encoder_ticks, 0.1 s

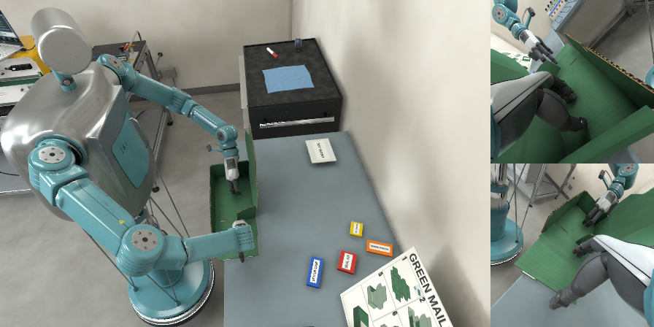R joints 65 41 -95 67 121 -49 -86, 456 -214 28, 0 -1 -100, -2 100 -1, 96, tips 15 -12 123, 22 106 124, 4 107 125. L joints 41 25 -63 80 70 -52 -50, 433 58 17, 7 0 -100, -9 100 0, 44, tips 16 -15 124, 21 -73 125, 4 -76 125. Torso joints 434. Base. Camera 542 -791 988, -5 71 -70, 100 -3 -9
2784,2510,964,2815,3421,1490,1075,96,15,-12,123,22,106,124,4,107,125,2514,2335,1336,2957,2847,1451,1481,44,16,-15,124,21,-73,125,4,-76,125,434,0,0,2048

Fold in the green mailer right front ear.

2765,2591,966,2904,3404,1508,1077,96,15,-13,123,22,106,124,4,106,125,2504,2328,1333,2926,2854,1466,1451,29,16,-20,124,21,-75,125,4,-76,125,433,0,0,2048
